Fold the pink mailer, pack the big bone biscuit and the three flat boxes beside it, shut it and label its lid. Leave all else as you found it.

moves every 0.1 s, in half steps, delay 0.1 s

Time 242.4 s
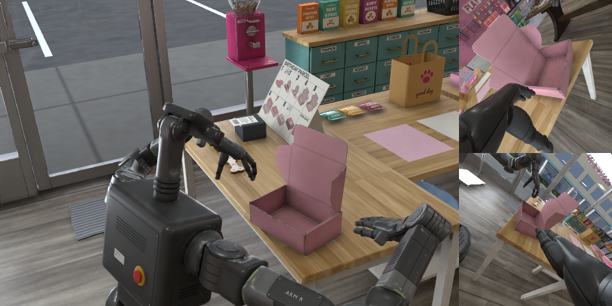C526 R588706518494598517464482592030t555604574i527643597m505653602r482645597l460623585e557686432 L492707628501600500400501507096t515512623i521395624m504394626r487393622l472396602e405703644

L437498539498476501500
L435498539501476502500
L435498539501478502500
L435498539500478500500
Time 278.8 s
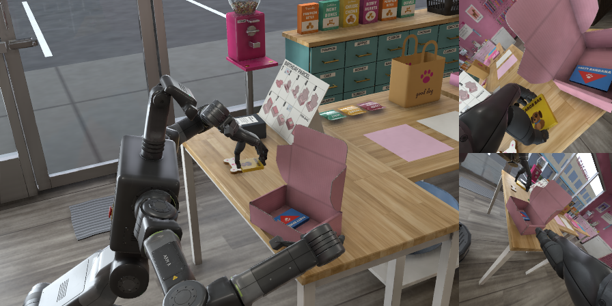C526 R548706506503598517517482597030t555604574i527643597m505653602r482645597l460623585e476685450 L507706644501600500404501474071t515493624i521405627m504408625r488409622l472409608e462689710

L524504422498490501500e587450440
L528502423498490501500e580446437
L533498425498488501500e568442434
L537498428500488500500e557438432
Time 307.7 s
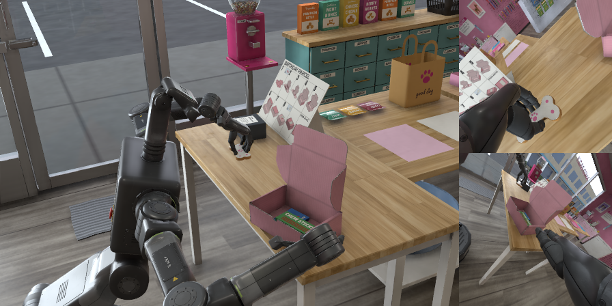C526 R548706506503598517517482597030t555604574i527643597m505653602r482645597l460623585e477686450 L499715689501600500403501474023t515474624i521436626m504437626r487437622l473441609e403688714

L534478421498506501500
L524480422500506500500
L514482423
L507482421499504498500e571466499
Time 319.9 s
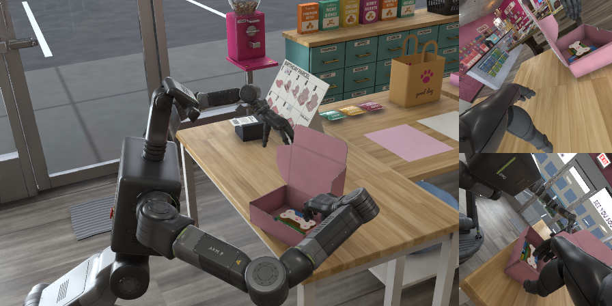C526 R554710559495592538436468570052t515513625i521580626m504580625r488581622l473583609e515697483 L534709685510599491420513559096t515512623i521396625m504394626r487393621l472396602e435680717

R494526525506490494500 L556502516494536494500
R498534526 L564500514493536492500
R498544524502498499500 L567498509495534491500e594496472
R495550523 L565498505495530493500
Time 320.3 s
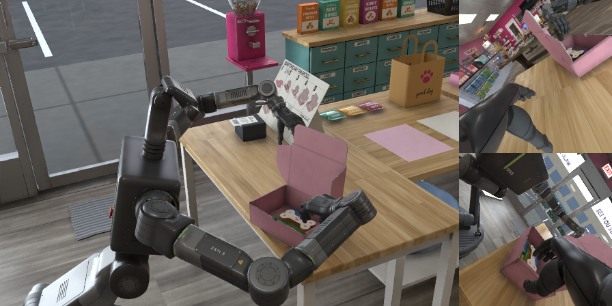C526 R553716565496591541431468565052t515513625i521580626m504580625r488581622l473583609e516700486 L546709688511598482438521576096t515512623i521396625m504393626r487393621l472396602e450679714

R495546516 L559496501495526493500
R498536511 L547498496496522495500
R496526506 L528502497499514496500
L512500498
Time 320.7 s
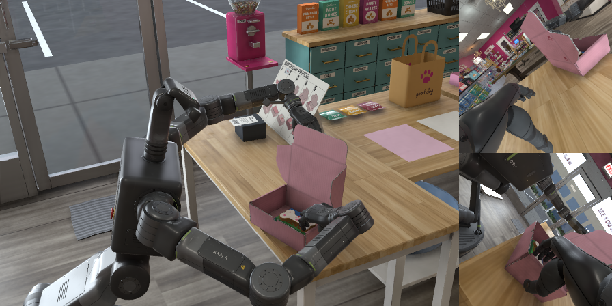C526 R552726569496591542431467564052t515513625i521580626m504580625r488581622l473583609e516705488 L558709688512597477454526585096t515512623i521396625m504393626r487393621l472396602e468679707

L502498499
L497496499500500500500
R499498498
hold
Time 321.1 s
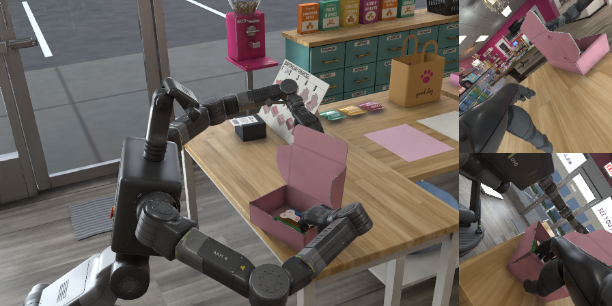C526 R552727569496591542431467564052t515513625i521580626m504580625r488581622l473583609e516706488 L559709688512597477455526586096t515512623i521396625m504393626r487393621l472396602e471679705

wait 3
L497496497
hold
L499498496
hold
R497498499
Rt500502500i500498500m500498500r500498500l500498500
Rt500505500i500495500m500495500r500495500l500495500
Ri500495500m500495500r500495500
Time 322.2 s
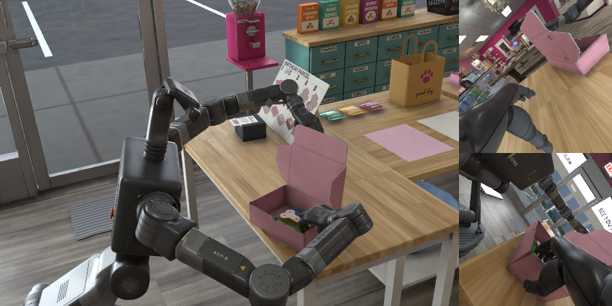C526 R552727569496591542431467564052t515513625i521580626m504580625r488581622l473582609e516706488 L559709688512597477455526586096t515512623i521396625m504393626r487393621l472396602e471679705

Rt500505500i500494500m500495500r500495500l500495500
Rt500505500i500494500m500495500r500495500l500495500
Ri500494500m500495500r500495500l500495500
Rt500505500i500494500m500495500r500495500l500495500
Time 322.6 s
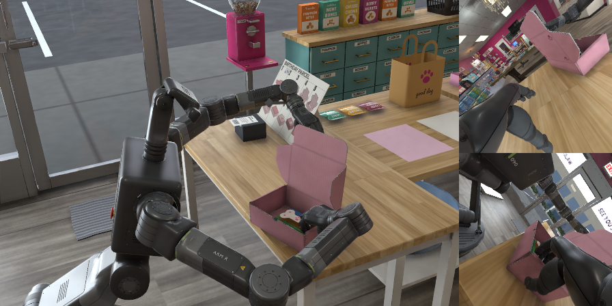C526 R552727569496591542431467564039t515519625i521573626m504574625r488575622l473576609e516706488 L559709688512597477455526586096t515512623i521396625m504393626r487393621l472396602e471679705

Rt500505500i500494500m500495500r500495500l500495500
Rt500505500i500494500m500495500r500495500l500495500
Rt500505500i500494500m500495500r500495500l500495500
Rt500505500i500494500m500495500r500495500l500495500
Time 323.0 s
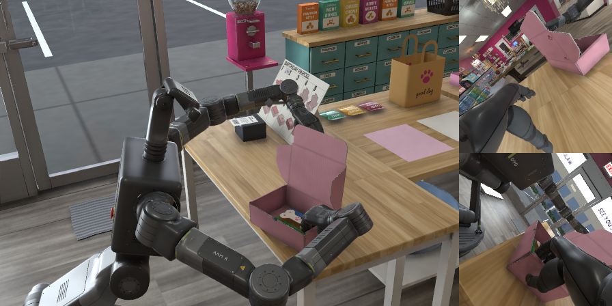C526 R552727569496591542431467564027t515525625i521566626m504567625r488568622l473570609e516706488 L559709688512597477455526586096t515512623i521396625m504393626r487393621l472396602e471679705

Rt500506500i500494500m500495500r500495500l500495500
Rt500506500i500494500m500495500r500495500l500495500
Rt499506500i500494500m500495500r500495500l500495500
Rt499506500i500493500m500495500r500495500l500495500
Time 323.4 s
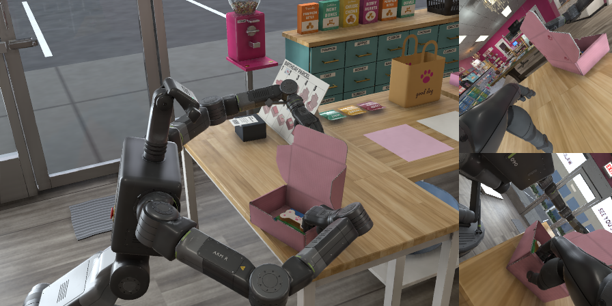C526 R552727569496591542431467564014t516531625i521559626m504561626r488562622l472564609e516706488 L559709688512597477455526586096t515512623i521396625m504393626r487393621l472396602e471679705

Rt500506500i500498499m500494500r500495500l500495500
Rt500501500m500494500r500495500l500495500
Rt500505498i500496498m500499499l500499500
Rt501516494i499489497m500497497r500497499l501498499
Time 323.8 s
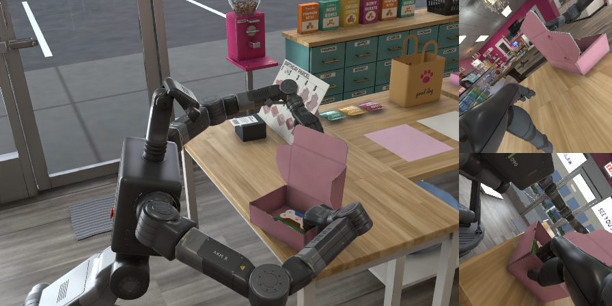C526 R552726569496591542431467564008t515533626i521556626m504556626r488557622l472558610e516706488 L559709688512597477455526586096t515512623i521396625m504393626r487393621l472396602e471679705

Rt503529488i499483494m501494496r500496498l501498499
Rt505537482i498479491m501491495r501494497
Rt504536483
R499498498501502502500
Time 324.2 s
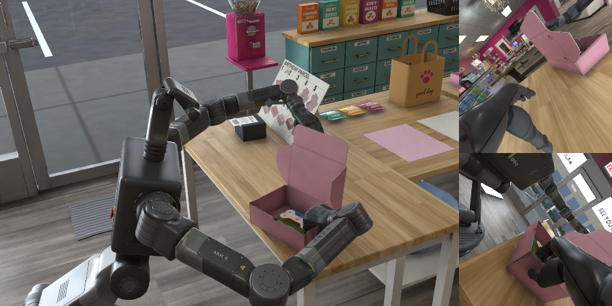C526 R552727569496591541431468564005t515535625i523554626m504555625r487556622l472558609e516706488 L559710688512597477455526586096t515512623i521396625m504393626r487393621l472396602e471679705

R499498498501506502500m500492496 L497496497
R499498498500512500500r500495498
R502498499502514499500
R502498499503516501500
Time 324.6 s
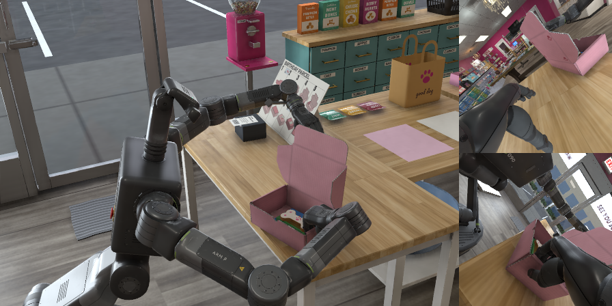C526 R553726569498591541434468568005t515535625i524554626m504555625r487557622l472558609e516706487 L559709688512597477455526586096t515512623i521396625m504393626r487393621l472396602e471679705

R503498501503518501500
R503496503503518501500e490498482
R501496504503518501500r501494497l502497499
R500498506503518501500
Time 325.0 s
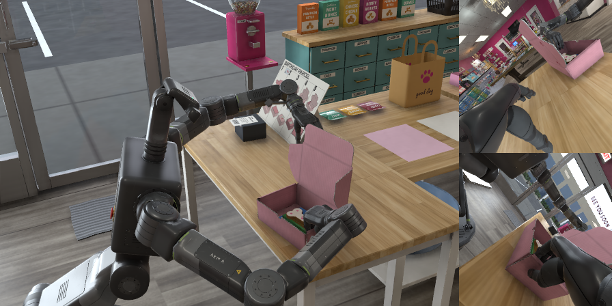C526 R554726570503591541443468575005t515535625i524553626m504555625r487557622l472559609e514706483 L559709688512597477455526586096t515512623i521396625m504393626r487393621l472396602e471679705

R502498506503518501500
R502498506502518499500
R502498506502518499500
R502498506503518501500
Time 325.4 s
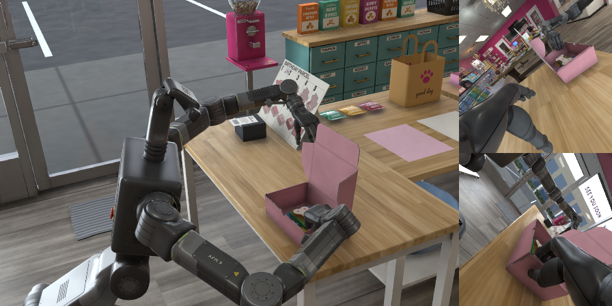C526 R554726571509591541453468582005t515535625i524553626m504555625r487557622l473559609e512706481 L559709688512597477455526586096t515512623i521396625m504393626r487393621l472396602e471679705

R502496506503516501500
R502496506503514501500
R499498504502510499500
R499498503500508500500
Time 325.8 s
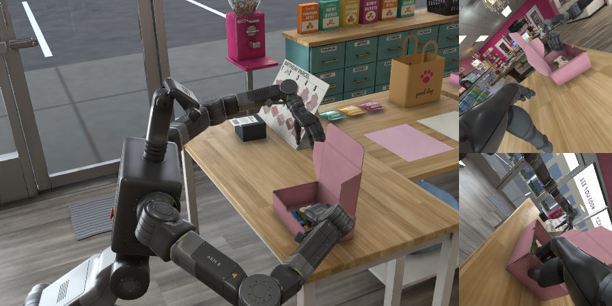C526 R555726573512591540462467587005t515535625i524554626m504555625r487557622l473558609e510706479 L559709688512597477455526586096t515512623i521396625m504393626r487393621l472396602e471679705

Rt505535483i495479491l500498499
hold
hold
hold
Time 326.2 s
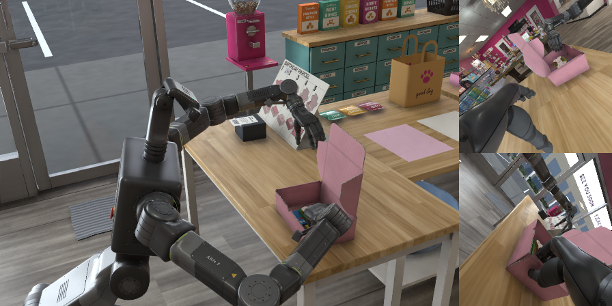C526 R555726573514591539464468588005t515535625i522554626m504555625r487557622l472558609e510706478 L559709688512597477455526586096t515512623i521396625m504393626r487393621l472396602e471679705

hold
R500500500500500500500
R498504501495500498500
R498508501488500496500
R498512501486500496500
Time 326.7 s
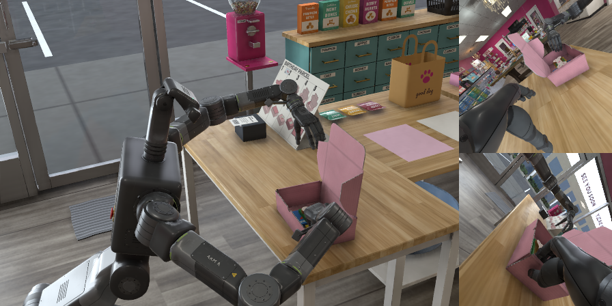C526 R555726573515592537463471588004t515535625i522554626m504555625r487557622l472558609e510705479 L559709688512597477455526586096t515512623i521396625m504393626r487393621l472396602e471679705

R498512501486500496500
R498512501486500496500
R498512501487500498500
hold
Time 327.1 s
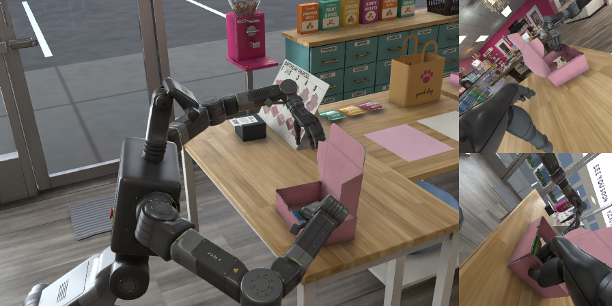C526 R555727573518594527463481591004t515536624i522554627m504555625r487556621l473557608e512703480 L559709688512597477455526586096t515512623i521396625m504393626r487393621l472396602e471679705

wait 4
Rm500493498l500501501
hold
hold
Lt504498501i500496499
Rl500499500 Lt531479502i501488495m500493499r500497500
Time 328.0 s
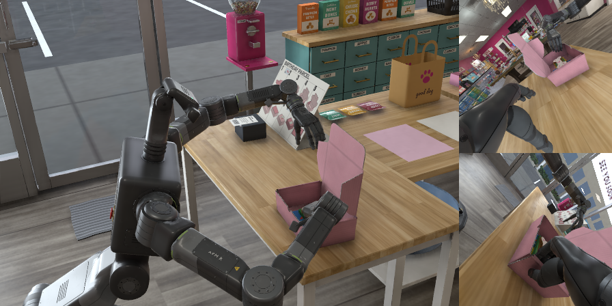C526 R555727573519595525463483591004t515536624i522554626m503555625r487555621l473558609e513702481 L559709688512597477455526586096t515512623i521396625m504393626r487393621l472396602e471679705

Lt556449491i503473485m500480496r499488496l498496498
Lt555421471i505468477m500468488r498481492l494490493
Lt521410454m500463479r496468479l490485487
Ri498478490l500498499 Lt487429459m500478486l490485485
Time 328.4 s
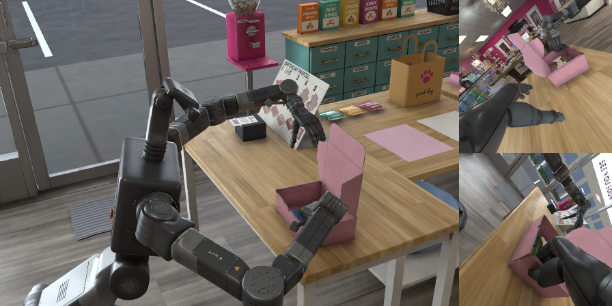C526 R555727573518595525463483591004t515536624i522554626m503555625r487555621l473557609e513702481 L559709688512597477455526586080t570468616i524372612m504374622r486382618l470393600e471679705

Li501494494m500489491l493489488
Li500497496m500494494r499494493l497494493
R499512498i499479491l501499500 Lt492495498i501495493
L503502497500502500500l500499499
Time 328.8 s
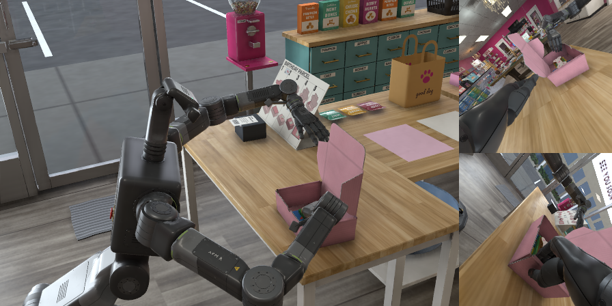C526 R555727573518595525462484591004t514536624i520554626m503555625r487555621l472557609e513702481 L559709688512597477455526586028t559398575i526360602m504350606r483357600l460378586e471679705

L513508494500506500500l500499499
Ri497478489m501493496 L521516488500510500500i500498499
L527522480499514498500l500499498
L527524474499514498500t501500500
